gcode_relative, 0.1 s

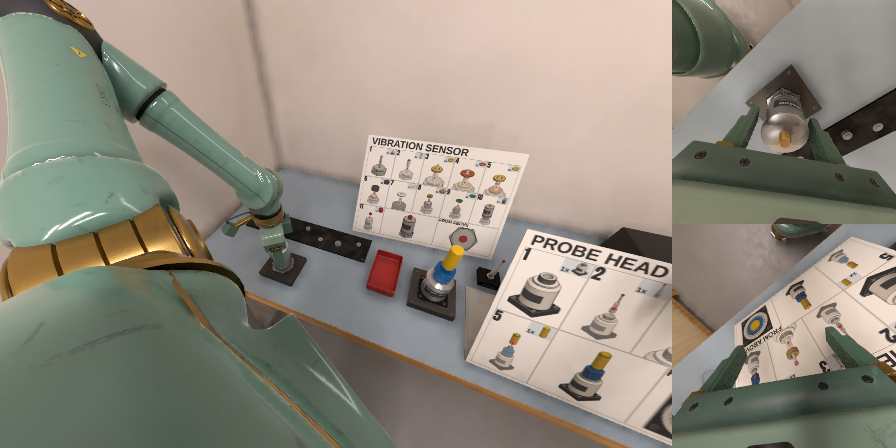R 547 -226 250, 0 0 -100, -5 100 0, 110. L 245 433 76, 0 0 -100, 42 91 0, 67. Base. Head 48 45. Camera 111 61 546, 47 53 -71, 74 -67 0

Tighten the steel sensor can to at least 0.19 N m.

T2 G91 G1 X0.0 Y0.0 Z0.0 A0.0 B0.0 C0.0 S59.8
